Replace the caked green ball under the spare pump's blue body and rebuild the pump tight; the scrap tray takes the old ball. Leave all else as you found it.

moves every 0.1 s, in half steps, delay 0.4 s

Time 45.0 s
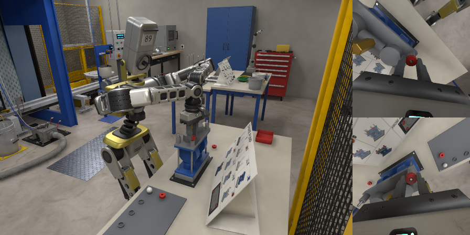C523 R516621467500600500447500415028e451567437 L524621519500600500477500597027e546561588

R501500498500382500500 L501500498500388500500
R501500498500382500500 L501500498500386500500
R501500498500384500500e501506498 L501500498500386500500e484472499
R501500498500384500500 L502500497500386500500
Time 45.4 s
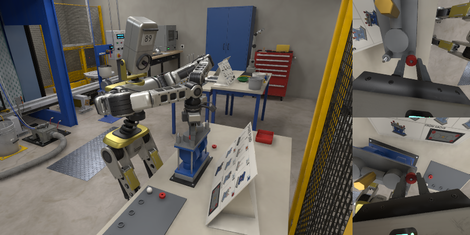C523 R516621467500600500529500404028e451571436 L524621519500600500412500547027e544556588

R501500498500384500500 L502500497500386500500
R500500500500384500500 L502500497500386500500e479470496
R500500500500384500500 L502500497500386500500
R500500500500384500500 L502500497500386500500
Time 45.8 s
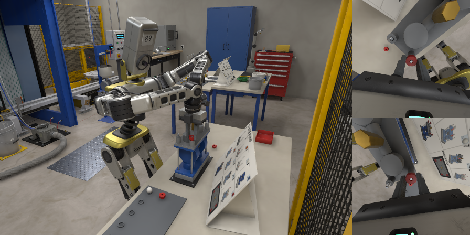C523 R516621467500600500587500451028e452572435 L524621519500600500403500476027e541552588

R500500500500384500500 L502502497500386500500
R500500500500384500500e500504500 L502500497501386498500e469464489
R500500500500388500500 L502500497501392498500
R500500500500408500500 L501500498501412498500
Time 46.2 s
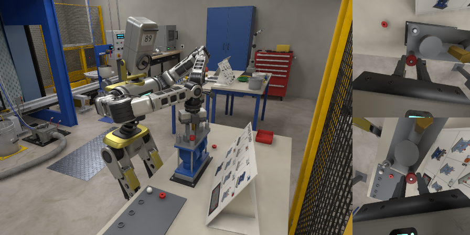C523 R516621467500600500594500534028e452575435 L524621519500600500453500412027e537545587

R500500500500436500500 L501500498501438498500
R500500500500466500500 L501500498500468500500
hold
hold
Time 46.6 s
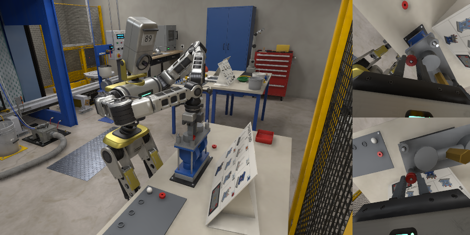C523 R516620467500600500537500593028e453577435 L524620519499600500533500406027e531539586

R498500499500522500515 L503502499500522500515
R498502499500548500509 L503502499500546500509
R500500500500578500500 L500500500500576500500
R500500500500602500500 L497498501500600500500
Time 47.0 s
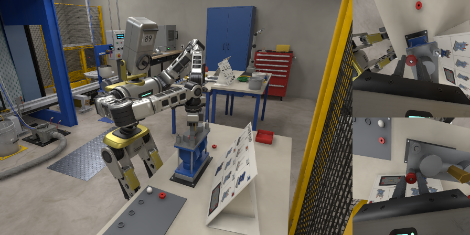C523 R516620467500600500508500600028e453578435 L524620519500600500559500419027e529536585

R500500500500614500500e497484501 L498500499500612500500e526528505
R500502500500618500500 L500502500500614500500
R501500498500618500500 L500500500500614500500
R501500498500616500500 L502500501500614500500
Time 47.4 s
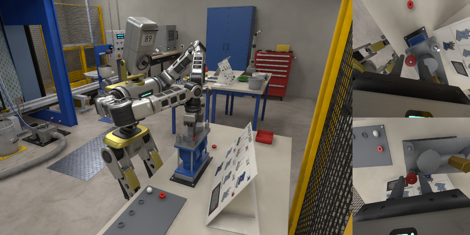C523 R516621467500600500539500592037e453577435 L524621519500600500531500405036e532539586

R500498500500616500500 L501500498498612499500e518526505
R500500500500616500500 L500500500500612500500
R499500502500616500500 L498500499500614500500
R500500500500616500500e496484502 L500500500500614500500e515526503
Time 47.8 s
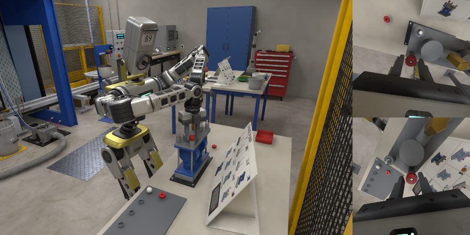C523 R516621467500600500595500530037e452575435 L524621519500600500450500414036e538546587

R500500500500616500500 L500500500500614500500
R500498500500616500500 L500500500500612500500
R500500500500616500500 L502500501500612500500e512522501
R501500498500616500500 L502500501500614500500
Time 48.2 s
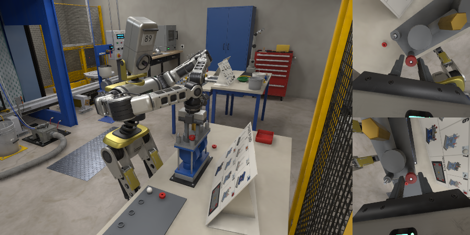C523 R516621467500600500579500439037e452572436 L524621519500600500400500490036e542553588

R500500500500616500500 L500500500500614500500
R500502500500618500500e497482505 L500502500500614500500e510522499
R500500500500618500500 L500502500500614500500
R499498502500616500500 L500502500500612500500
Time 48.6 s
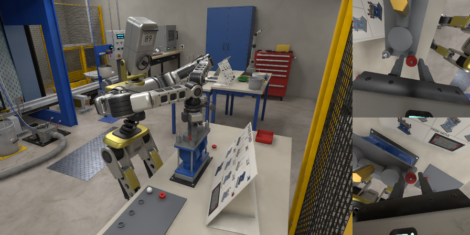C523 R516621467500600500505500400037e451569436 L524620519500600500426500567036e545559588

R500498500500616500500 L500500500500612500500e507518497
R500500500500616500500 L500500500500614500500
R500500500500616500500 L500500500500614500500
R500500500499612502500 L500500500500610500500
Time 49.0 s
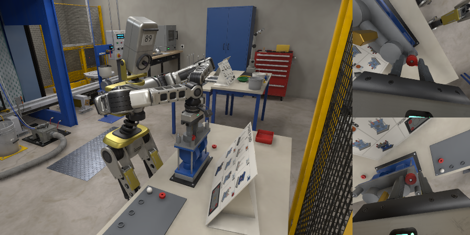C523 R516621467500600500435500424037e451566437 L524621519500600500491500600036e547562588

R502500501500590500500e501480510 L500498500500588500500e502508497
R502498501500562500500 L498500499500560500500
R500500500500532500500 L498500499501532498500
R500500500500512500500
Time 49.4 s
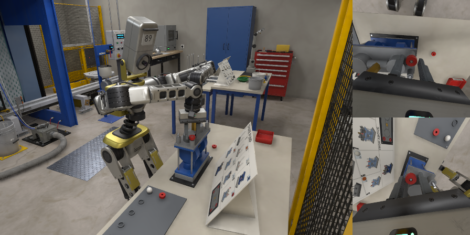C523 R516621467500600500400500500037e450563438 L524621519500600500568500573036e548567587

hold
hold
R500500500500478500463 L500500500500478500463
R500500500500452500500 L500500500500454500500
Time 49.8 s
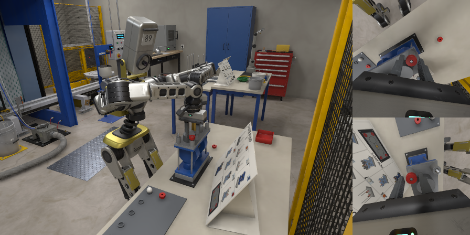C523 R517620467500600500412500548037e450560439 L524621519500600500595500533036e549569587

R501500498500422500500 L500500500499424502500
R500500500500398500500 L500500500499400502500e494482506
R500500500500386500500 L500500500500388500500
R500500500500382500500 L500500500500386500500
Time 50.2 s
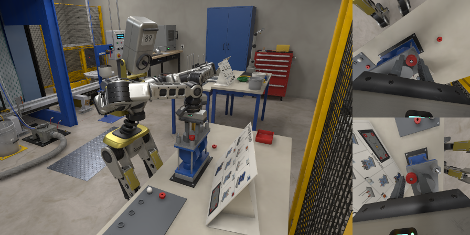C523 R516620467500600500410500543028e450560439 L524621519500600500592500538028e549569587

R500500500500382500500 L498500499500386500500e492478502
R500500500500384500500 L498500499500386500500
R500500500500384500500 L498500499500388500500
R500500500500384500500e501508498 L498500499500388500500e490476501
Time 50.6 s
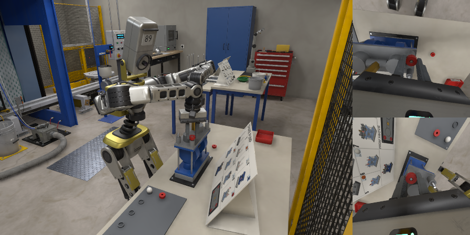C523 R516620467500600500403500475028e450564438 L524621519500600500548500588027e548565587

R500500500500384500500 L497500498500386500500
R500500500500384500500 L497502498500386500500
R500500500500382500500 L499500497500386500500e487474498
R500500500500382500500 L499500497500388500500
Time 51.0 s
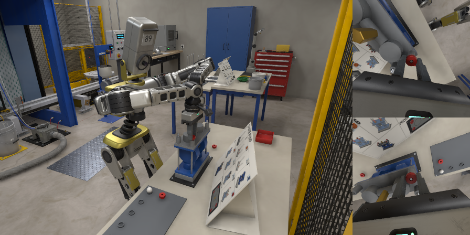C523 R516620467500600500456500410028e451568436 L524621519500600500467500594027e546561588

R500500500500384500500 L499500497500386500500
R500500500500384500500 L501500496500386500500
R500502500500384500500e501508498 L501498496500386500500e482470495
R500502500500384500500 L501498496500388500500
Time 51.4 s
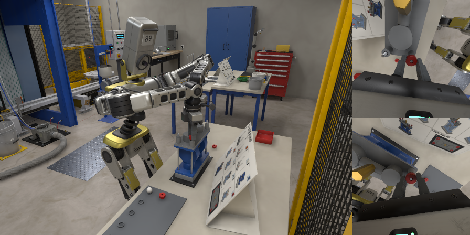C523 R516620467500600500539500408028e451570436 L524620520500600500407500538027e544556588

R500502500500382500500 L502498497498386499500
R502502501500382500500 L502498497500386500500e477468494
R500502500500384500500 L502498497501386498500
R500502500500384500500 L502500497499386497500
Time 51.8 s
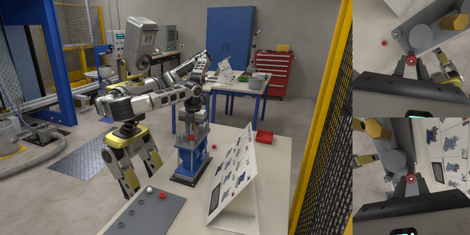C523 R516620467500600500595500470028e452573435 L524620520500600500410500456027e541551588

R500502500500384500500 L502498497501386498500
R499502502500388500500e498502499 L504498498501392498500
R499502502500408500500 L503498499501412498500
R499502502500436500500 L503498499501438498500e477476492
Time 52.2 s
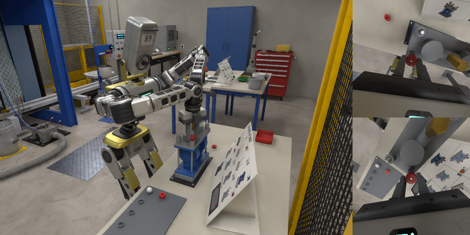C523 R516620467500600500585500553028e453575435 L524620519499600500472500404027e536544587

R500502500500466500500 L503498499501468498500
hold
hold
hold
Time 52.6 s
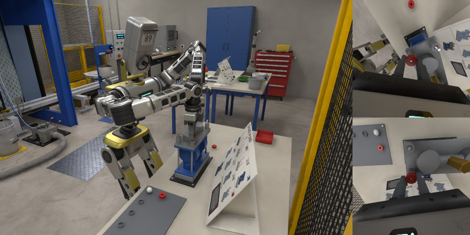C523 R516620467500600500522500597028e453577435 L524620519499600500547500412027e531538586

R499502502500522500514 L503498499500522500514
R499502502500550500509 L503498499500546500509
R497502501502582501500 L500500500500576500500
R499498497500606500500 L500502500501600498500
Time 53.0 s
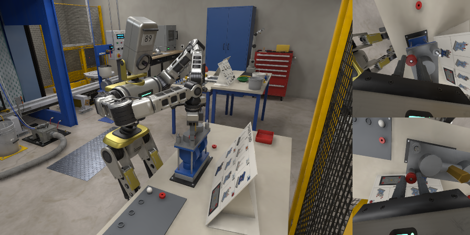C523 R516620467500600500507500600028e453577435 L524620519500600500559500419027e529536585

R501498498500616500500 L500502500501612498500
R502498501500618500500 L500502500500614500500e524530507
R502500501500620500500 L500500500500614500500
R503500499500620500500e498482503 L500500500500614500500
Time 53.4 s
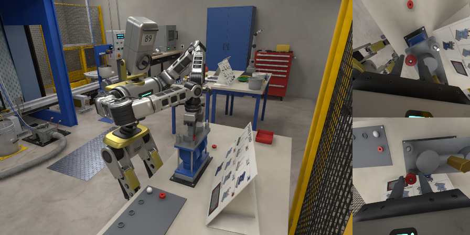C523 R516620467500600500550500587037e452576435 L524620519500600500521500402036e534541586

R501500498500620500500 L502500501500612500500
R500500500500620500500 L502500501500612500500
R499502502500620500500 L500500500500614500500e514524500
R500502500500618500500 L498500499500614500500
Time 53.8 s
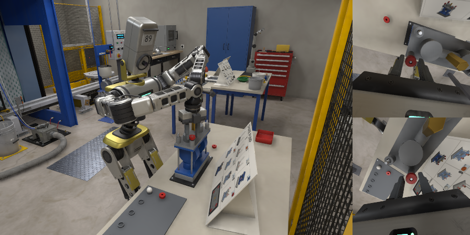C523 R516620467500600500599500517037e452574435 L524620519500600500441500419036e539548587

R500500500498618499500 L498500499500612500500
R498498499500620500500 L500502500500612500500
R497498501500620500500 L502500501500614500500e512522501
R500500500500620500500 L502500501500614500500
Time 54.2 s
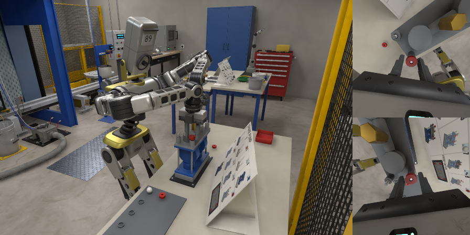C523 R516620467500600500582500443037e452572436 L524620519500600500402500480036e542552588

R500500500500620500500e497480505 L500500500500614500500
R501500498500620500500 L498502499500614500500
R501500498500618500500 L500500500500614500500e507518497
R500500500500618500500 L499500502500612500500
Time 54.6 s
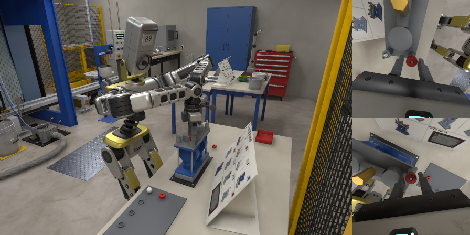C523 R516620467500600500508500400037e451570436 L524620519500600500419500559036e545558588

R500498500500620500500 L500500500500612500500
R502500501500616500500 L500500500500614500500e505518496
R502500501500592500500 L500500500500614500500
R500500500500564500500 L499500502500608500500
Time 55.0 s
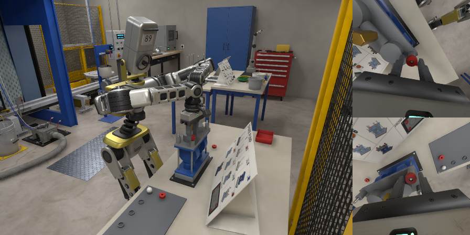C523 R516620467500600500428500430037e451566437 L524620519500600500491500600036e547563588

R500498500500534500500 L500500500500588500500
L500500500500562500500
L500500500501532498500e499498497
hold
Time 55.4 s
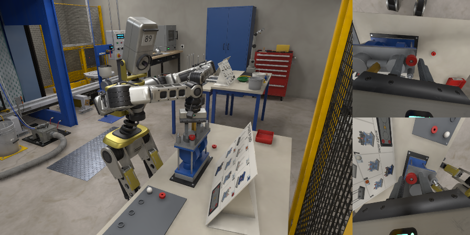C523 R517620467500600500400500504037e450563438 L524620519500600500568500573036e548567587

hold
hold
R500500500500500500463 L500500500500478500464
R499500502500496500500 L500500500500454500500
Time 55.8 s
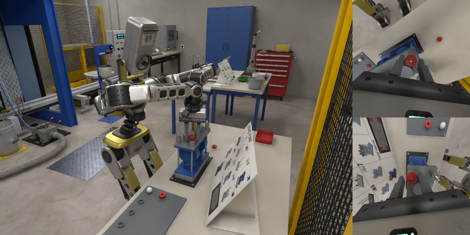C523 R517620467500600500402500519037e450563438 L524620519500600500594500534036e549569587

R500500500500478500500 L500500500500424500500
R500500500500454500500e500500500 L500500500499400502500e495482504
R500500500500422500500 L500500500500390500500
R500500500500396500500 L500500500500386500500
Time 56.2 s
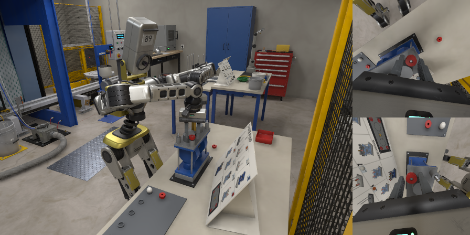C523 R516620467500600500402500518028e450563438 L524620519500600500590500543027e549569587

R500500500500384500500 L501498498500386500500e492478504
R500500500500380500500 L501498498500386500500
R500500500500380500500 L501498498500386500500
R500500500500380500500 L501498498500386500500e490476501
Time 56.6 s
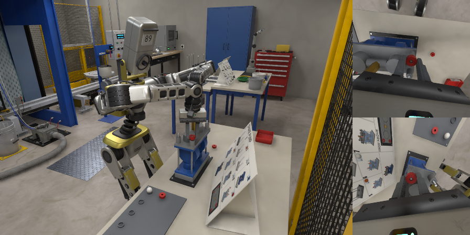C523 R516620467500600500403500475028e450564438 L524620519500600500539500592027e548565588

R500500500500380500500 L501500498500388500500
R500500500500380500500e501506498 L499500497500386500500
R500500500500380500500 L501500498500386500500
R500500500500380500500 L501500498500386500500e485472497
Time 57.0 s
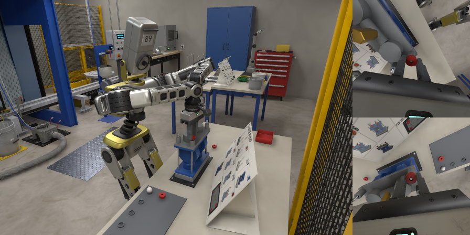C523 R516620467500600500448500415028e451567437 L524620519500600500467500594027e546562588

R500500500500380500500 L501500498500386500500
R500500500500380500500 L501500498500386500500
R500500500500380500500 L501500498500388500500e483472496
R500500500500380500500 L501500498500388500500
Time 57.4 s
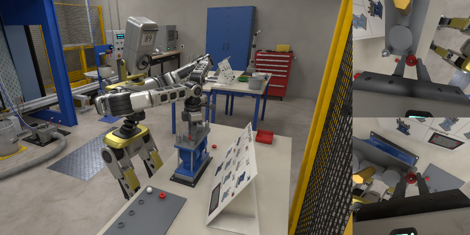C523 R516620467500600500543500410028e452570436 L524620519500600500404500528027e543555588

R500500500500382500500 L502500497500386500500
R500502500500382500500 L502500497500386500500
R500502500500380500500 L502500497500386500500e474466492
R500502500500380500500 L502500497500386500500
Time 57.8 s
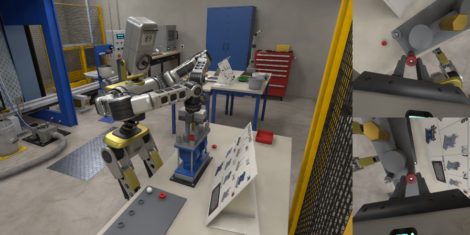C523 R516620467500600500597500477028e452574435 L524620519500600500415500448027e540549588

R500502500500380500500e500502500 L501498498501386498500
R501500498500384500500 L503496499501390498500
R501498498500408500500 L503496499500412500500
R500496500500436500500 L502494501500440500500
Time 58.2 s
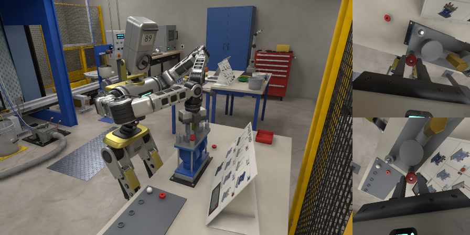C523 R516620467500600500586500551028e453576435 L524620519500600500472500404027e536544587

R500498500500466500500 L502496501501468498500
hold
hold
hold
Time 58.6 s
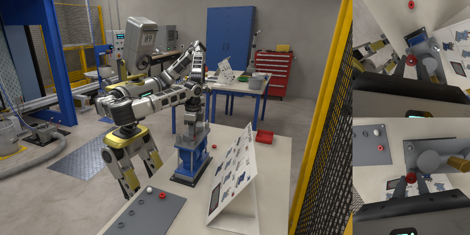C523 R516620467500600500523500597028e453577435 L524620519500600500547500412027e531538586

R500488500 L500490500
R501476498 L500480500
R500466500 L501468503500504500500
R498464496500504500500 L503464507500512500500
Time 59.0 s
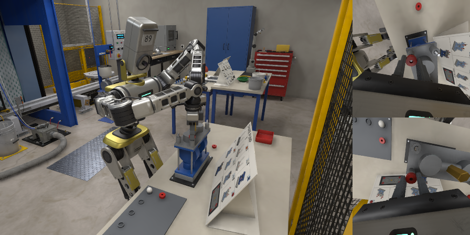C523 R516619467500600500508500600028e453577435 L524619519500600500559500419027e529537586

R491476482500512500500 L507474519499530502500
R481492461500522500500 L515490539500550500500
R464502431499534502500 L528510569500574500500e525532574
R451514407499542502500 L539530593500594500500
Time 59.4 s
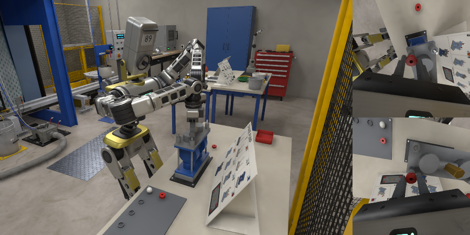C523 R516614467500600501508499600028e453574436 L524614520500600500557500418027e529536588

R445550399500548500500 L544570606500606500500e545594609
R443592397500552500500 L546608608503610499500e547628606
R449622406500554500500 L538630588503610499500e536630584
R457632423500552500500 L526636563501610498500e522614558
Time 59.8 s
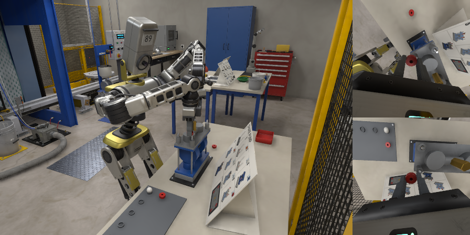C523 R512612458500600500524500597028e447574432 L528613528500600500526500403027e532540598

R474636452499550502500 L513638535501610498500e519584522
R494636477500548500500 L503636514500604500500
R506634494498540499500 L502630501498588499500e521568483
R507626500498530499500 L503618499498568499500e518572481
